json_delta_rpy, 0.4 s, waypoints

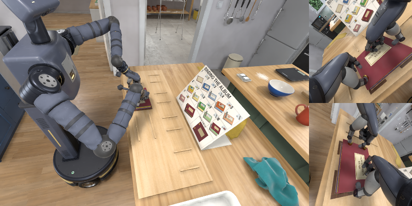R 477 -54 33, 1 0 -100, 46 89 0, 32, tips 15 14 108, 16 80 108, 6 44 75, -9 40 66, -21 39 60. L 457 69 57, 0 0 -100, -98 17 0, 20, tips 18 -21 124, 15 -70 125, 7 -43 74, -10 -40 66, -22 -39 59. Base. Camera 369 -740 725, 20 68 -71, 97 -22 7

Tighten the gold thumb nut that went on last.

{"right": {"position": {"x": 0.3, "y": 0.4, "z": -6.4}, "rotation": {"roll": -0.1, "pitch": 0.4, "yaw": 0.1}, "grip": 0.35, "thumb": {"thumb_x": 0.7, "thumb_y": -1.1, "thumb_z": 1.4}, "index": {"index_x": -0.3, "index_y": -0.1, "index_z": 1.2}, "middle": {"middle_x": -0.8, "middle_y": 0.0, "middle_z": -0.5}, "ring": {"ring_x": -0.2, "ring_y": -0.8, "ring_z": -0.2}, "little": {"little_x": -0.1, "little_y": 0.0, "little_z": -1.0}}, "left": {"position": {"x": -17.0, "y": 6.6, "z": -5.6}, "rotation": {"roll": 0.1, "pitch": -0.4, "yaw": 0.1}, "grip": 0.18, "thumb": {"thumb_x": -3.5, "thumb_y": -3.1, "thumb_z": 0.4}, "index": {"index_x": -0.1, "index_y": 0.9, "index_z": 0.2}, "middle": {"middle_x": -0.2, "middle_y": -0.1, "middle_z": -0.1}, "ring": {"ring_x": -0.1, "ring_y": 0.2, "ring_z": -0.9}, "little": {"little_x": 0.4, "little_y": 0.0, "little_z": 0.0}}}
